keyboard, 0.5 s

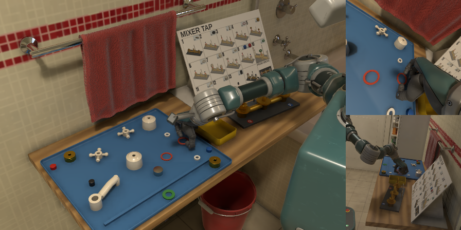R 41 687 837, 0 100 0, -44 0 90, 19, tips 17 21 107, 18 66 108, 6 44 68, -9 40 60, -21 39 54. Base. Camera 698, 0 57 82, 100 -1 0

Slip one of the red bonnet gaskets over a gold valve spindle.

> r17 x15 middle 0 1 -2 ring 0 1 -2 little 0 1 -1
